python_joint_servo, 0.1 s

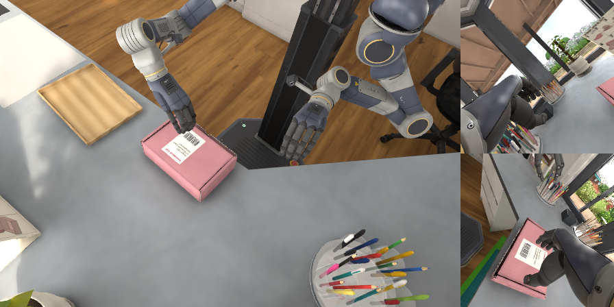R joints 33 52 -49 86 76 -97 -52, 477 -104 904, 0 2 -100, 2 100 2, 77, tips 15 1 124, 21 93 125, 4 93 125, -13 93 122, -28 95 107. L joints -71 -42 30 144 -54 -66 63, 392 204 971, 69 19 -70, -71 -2 -71, 40, tips 15 -19 124, 21 -74 125, 4 -74 125, -12 -75 122, -27 -77 110. Torso joints 530. Base. Camera 807 282 1554, -45 -26 -86, -65 75 11
right.servo_j([0.578, 0.906, -0.861, 1.504, 1.331, -1.692, -0.911])
right.gripper.move(0.077)
right.move_thumb(0.015, 0.001, 0.124)
right.move_index(0.021, 0.093, 0.125)
right.move_middle(0.004, 0.093, 0.125)
right.move_ring(-0.013, 0.093, 0.122)
right.move_little(-0.028, 0.095, 0.107)
left.servo_j([-1.232, -0.738, 0.520, 2.520, -0.947, -1.152, 1.094])
left.gripper.move(0.040)
left.move_thumb(0.015, -0.019, 0.124)
left.move_index(0.021, -0.074, 0.125)
left.move_middle(0.004, -0.074, 0.125)
left.move_ring(-0.012, -0.075, 0.122)
left.move_little(-0.027, -0.077, 0.110)
torso.move(0.530)
base.move(0.000, 0.000, 0.000)

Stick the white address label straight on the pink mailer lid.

right.servo_j([0.631, 0.940, -0.841, 1.472, 1.374, -1.711, -0.937])
right.gripper.move(0.079)
right.move_thumb(0.015, 0.000, 0.124)
right.move_index(0.021, 0.094, 0.125)
right.move_middle(0.004, 0.094, 0.125)
right.move_ring(-0.013, 0.095, 0.122)
left.servo_j([-1.232, -0.738, 0.519, 2.519, -0.949, -1.152, 1.095])
left.move_ring(-0.012, -0.074, 0.122)
